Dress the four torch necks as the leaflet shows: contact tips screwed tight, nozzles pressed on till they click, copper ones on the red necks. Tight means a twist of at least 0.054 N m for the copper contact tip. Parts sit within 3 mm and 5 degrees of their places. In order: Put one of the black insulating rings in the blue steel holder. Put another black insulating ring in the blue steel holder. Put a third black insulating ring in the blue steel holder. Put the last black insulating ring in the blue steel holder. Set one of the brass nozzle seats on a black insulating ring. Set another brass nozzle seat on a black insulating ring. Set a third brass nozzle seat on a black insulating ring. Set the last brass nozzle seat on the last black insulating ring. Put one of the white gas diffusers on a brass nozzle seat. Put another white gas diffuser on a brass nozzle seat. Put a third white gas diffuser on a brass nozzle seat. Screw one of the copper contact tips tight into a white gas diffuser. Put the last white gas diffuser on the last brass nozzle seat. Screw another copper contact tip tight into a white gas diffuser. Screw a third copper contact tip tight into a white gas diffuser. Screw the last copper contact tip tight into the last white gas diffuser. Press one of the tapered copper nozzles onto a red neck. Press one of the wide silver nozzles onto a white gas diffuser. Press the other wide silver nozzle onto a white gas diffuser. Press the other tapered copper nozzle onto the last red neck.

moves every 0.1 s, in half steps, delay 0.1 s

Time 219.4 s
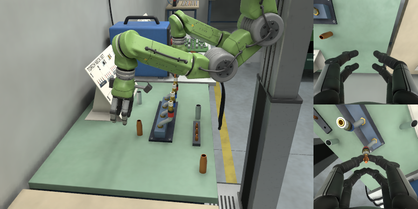C527 R524616566499600501429498571005t518491646i518512646m482506646r482497646e597578564 L468610454482598506488503401034t518525647i518475646m482475646r482525646e550572464

R506498498500530500500i498470483
R504498499498520501500i498470483
R503498500498510501500i497470483
R503498500i497470483
Ri497471483
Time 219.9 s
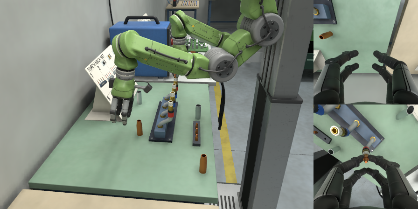C527 R524616566499600501442499581005t518491646i518512646m482506646r482497646e598579564 L468610454482598506488503401034t518525647i518475646m482475646r482525646e550572464

Ri497470483
Rt500515492i498477488m500477487r500524486
Rt500505498i499492497m500492496r500509496
Rt500499500i500501500m500501500r500499500
Rt500499500m500501500
Rt500499500i500502500m500501500r500498500
Rt500498500i500502500m500501500r500498500
Rt500495500i500506500m500506500r500493500
Rt500490500i500509500m500511500r500486500
Rt500493500i500507500m500511500r500487500
Ri500503500
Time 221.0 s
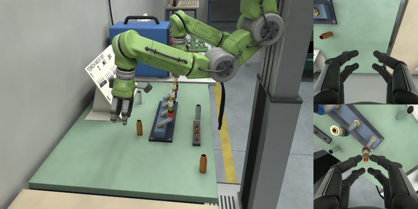C527 R524616566499600501442499581023t518481647i518520646m482515646r482486647e598579564 L468610454482598506488503401034t518525647i518475646m482475646r482525646e550572464

hold
Ri500499500r500498500
hold
R501498502500490500500
R500496503500478500500
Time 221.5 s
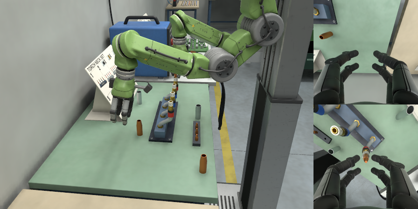C527 R524615566499600501440499580026t518479647i518521646m482521647r482479647e598579564 L468610454482598506488503401034t518525647i518475646m482475646r482525646e550572464

R498496504500466500500
R496498505500454500500
R495498506500442500500
R495498506501434502500
R493498505501432502500
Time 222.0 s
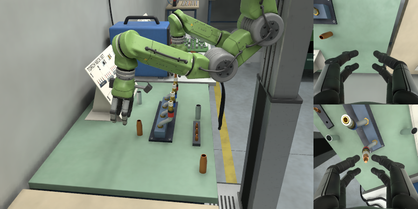C527 R522615567498600500410498544026t518479647i518521646m482521647r482479647e596577564 L468610454482598506488503401034t518525647i518475646m482475646r482525646e550572464

R494498502500432500500
R491498501500432500500
R490500502500432500500
R490500500500432500500
R492500499500432500500
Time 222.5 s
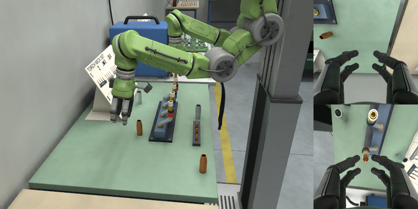C527 R519615567499600499402499481026t518479647i518521646m482521647r482479647e594574564 L468610454482598506488503401034t518525647i518475646m482475646r482525646e550572464

R492500499500432500500
R492498496498432501500
R494500495498432501500
R495500493501432502500
R495500493501432502500
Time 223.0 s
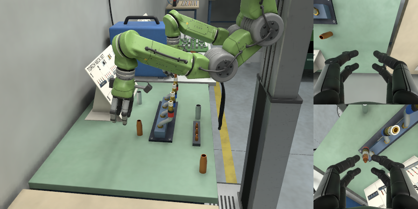C527 R517615565499600498434498425026t518479647i518521646m482521647r482479647e592572564 L468610454482598506488503401034t518525647i518475646m482475646r482525646e550572464

R495498493500432500500
R495498493500432500500
R499498491500432500500
R500498490500432500500
R500498490500432500500
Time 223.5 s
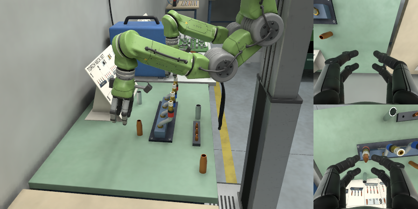C527 R516615562501600499493499400026t518479647i518521646m482521647r482479647e591569565 L468610454482598506488503401034t518525647i518475646m482475646r482525646e550572464

R502500489498434501500
R505498489498434501500
R506498491500432500500
R506498491500432500500
R506500491500432500500
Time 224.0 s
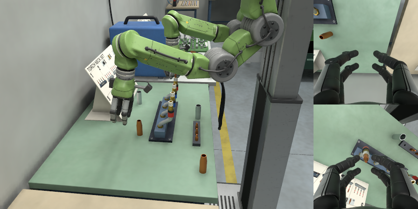C527 R517615560502600499554498416026t518479647i518521646m482521647r482479647e592566565 L468610454482598506488503401034t518525647i518475646m482475646r482525646e550572464

R509500492500432500500
R510498493498432501500e508504501
R513498494498432501500e509508503
R511500495500432500500e508508501 Le500500500
R509498496501432502500e507502503
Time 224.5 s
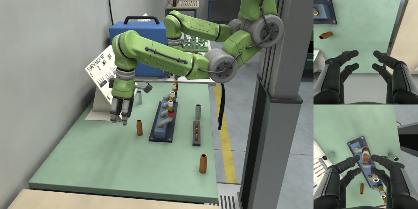C527 R520615558502600500594498466026t518479647i518521646m482521647r482479647e594567566 L468610454482598506488503401034t518525647i518475646m482475646r482525646e550572464

R510500498500432500500e508504501
R512498499500432500500e510500500
R513500501500432500500
R513500501500432500500
R514500502500432500500
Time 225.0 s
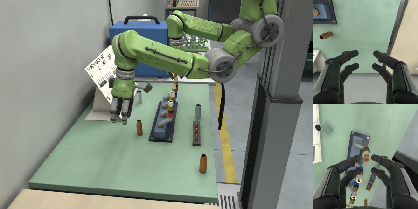C527 R523615559502600501596498529026t518479647i518521646m482521647r482479647e597566566 L468610454482598506488503401034t518525647i518475646m482475646r482525646e550572464

R512498504500432500500
R511498505500432500500
R511500505500432500500
R510498508500432500500
R510498510500432500500
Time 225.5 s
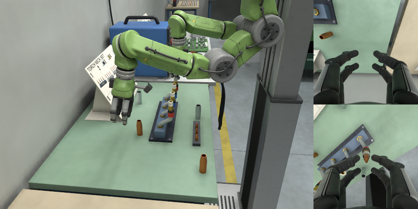C527 R525615561501600502559498581026t518479647i518521646m482521647r482479647e600562566 L468610454482598506488503401034t518525647i518475646m482475646r482525646e550572464

R507500510498432501500
R504500509500432500500
R504500509500432500500
R504500509500434500500
R502500510500438500500
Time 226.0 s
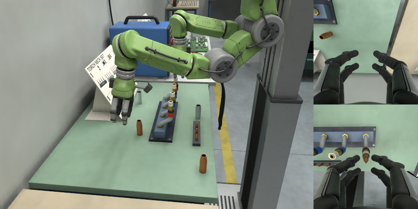C527 R525615564500600502498498600026t518479647i518521646m482521647r482479647e602562565 L468610454482598506488503401034t518525647i518475646m482475646r482525646e550572464

R502498510500446500500
R502498506500460500500
R502500503500474500500
R502500503500486500500
hold
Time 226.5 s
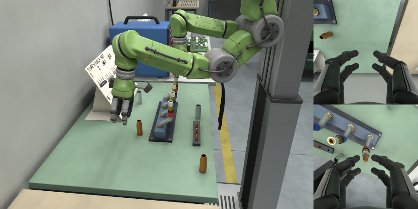C527 R525615565499600501465499594026t518479647i518521646m482521647r482479647e602562564 L468610454482598506488503401034t518525647i518475646m482475646r482525646e550572464

hold
hold
R502500499e500512500 Le500498500
R500500497e498514501
Re501510502
Rt500503500i500498500m500497500r500503500
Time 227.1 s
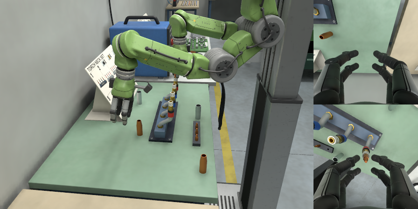C527 R525615565499600501465498594026t518479647i518521646m482521647r482479647e601564565 L468610454482598506488503401034t518525647i518475646m482475646r482525646e550572464

R502500499t500505500i500496500m500495500r500505500
Ri500496500r500505500
Rt500505500i500496500m500495500r500505500
Rt500505500i500496500m500495500r500505500
Rt500505500i500496500m500495500r500505500
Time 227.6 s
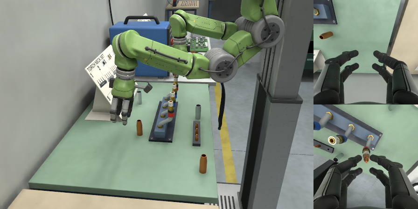C527 R525615565499600501465498594015t518485647i518517646m482515647r482485647e601564565 L468610454482598506488503401034t518525647i518475646m482475646r482525646e550572464

Rt500505500i500496500m500495500r500505500
Rt500505500i500496500m500495500r500505500
Rt500499500i500501500m500495500r500505500
Rt500499500i500501500m500495500r500505500
Rt500502500i500498500m500497500r500503500
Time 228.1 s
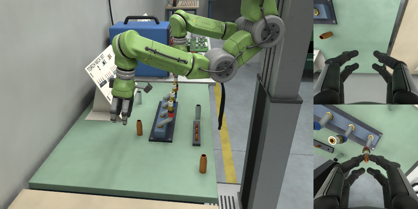C527 R525615565499600501465498594010t518489647i518515647m482508647r482492647e601564565 L468610454482598506488503401034t518525647i518475646m482475646r482525646e550572464

Rt500513495i500483494m500486493r500514493
Rt500523489i500469484m500473483r500527483
R503500500500508500500t500529482i500461475m500465474r500535473
R504498499501516502500t500527483r500534475
R503498498501526502500t500528483
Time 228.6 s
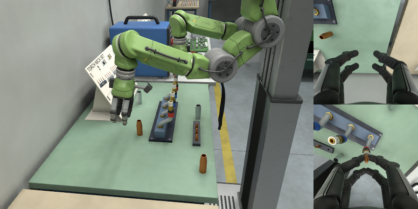C527 R525615565499600501469498595005t518491647i518512646m482505645r482495645e602564565 L468610454482598506488503401034t518525647i518475646m482475646r482525646e550572464

R502498496500536500500m500466476r500534476
R502500496500544500500
R501500494500550500500
R501500494500552500500
R501500494500552500500
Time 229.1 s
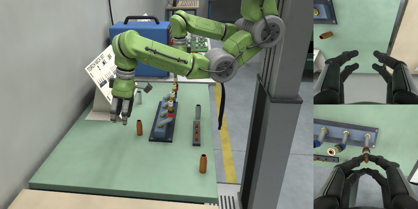C527 R525615563500600502507498600005t518492646i518512646m482505645r482495645e601567565 L468610454482598506488504401034t518525647i518475646m482475646r482525646e550572464

R501500494500552500500
R501500494500552500500
R499500496500552500500
R499500496500552500500
R499500496500552500500
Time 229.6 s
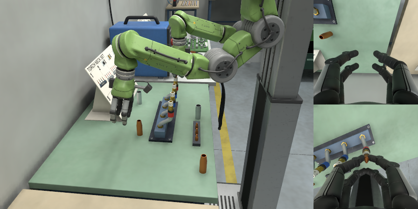C527 R525615561501600502553498585005t518492646i518512646m482505645r482495645e599570566 L468610454482598506488504401034t518525647i518475646m482475646r482525646e550572464

R498498497500552500500
R496498498500552500500
R496498498500552500500
R496498498500552500500
R496498498500552500500
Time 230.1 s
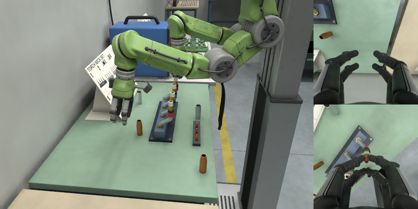C527 R523615559502600501587498550005t518492646i518512646m482505645r482495645e596573566 L468610454482598506488503401034t518525647i518475646m482475646r482525646e550572464

R496498498500552500500
R496498498500552500500
R496498498501552502500
R497498500500552500500
R496498501500552500500
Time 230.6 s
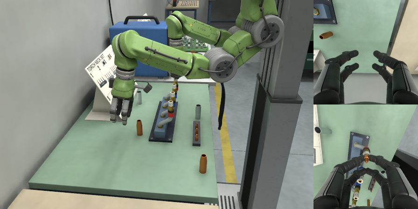C527 R521615558502600501600498502005t518492646i518512646m482505645r482495645e594576566 L468610454482598506488503401034t518525647i518475646m482475646r482525646e550572464

R496498501500552500500
R497498502500552500500e493496500
R497498502500550500500e494492499
R497498502500550500500e492498499
R498498504500552500500e492500499
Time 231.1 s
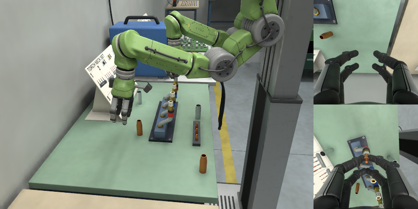C527 R519615559502600499589498455004t518492646i518512646m482505645r482495645e592576565 L468610454482598506488503401034t518525647i518475646m482475646r482525646e551572464

R498498504500552500500e494500499
R498498504500552500500e494498499
R498498504500552500500e494496499
R498498504500552500500
R499498506500552500500
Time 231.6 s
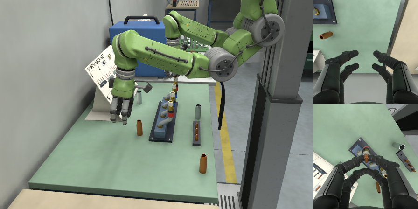C527 R517615560501600499558498418004t518492646i518512646m482505645r482495645e591576565 L468610454482598506488503401034t518525647i518475646m482475646r482525646e551571464

R499498506500552500500
R499500506500552500500
R501500504500550500500
R502500506500550500500
R502500506500552500500
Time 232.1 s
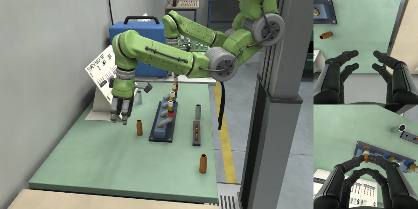C527 R516615562500600498513498401004t518492646i518512646m482505645r482495645e590578565 L468610454482598506488503401034t518525647i518475646m482475646r482525646e550571464

R502498506500552500500
R505498507500552500500
R505498507500552500500
R503498505500552500500
R505498504500552500500
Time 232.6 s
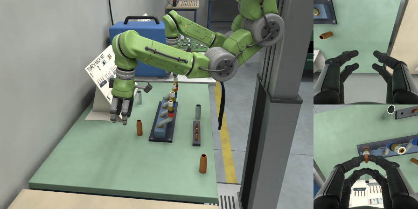C527 R516615564500600498464498407004t518492646i518512646m482505645r482495645e589580564 L468610454482598506488503401034t518525647i518475646m482475646r482525646e550571464

R505498504500552500500
R505498504500550500500
R507498503500552500500
R507500503500552500500
R507500503500552500500
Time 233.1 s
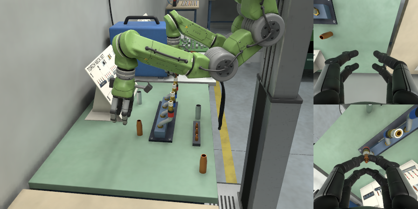C527 R518615566499600499424498435004t518492646i518512646m482505645r482495645e590582564 L468610454482598506488503401034t518525647i518475646m482475646r482525646e550571464

R508498501500552500500
R508498501500552500500
R508498501500550500500
R507496500500550500500
R509498499500552500500
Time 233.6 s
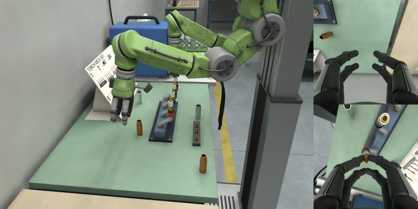C527 R519615567499600499402499478004t518492646i518512646m482505645r482495645e592582564 L468610454482598506488503401034t518525647i518475646m482475646r482525646e550571464

R509498499500552500500
R509498499500552500500
R509498499500552500500
R508498497501552502500
R508498497501552502500
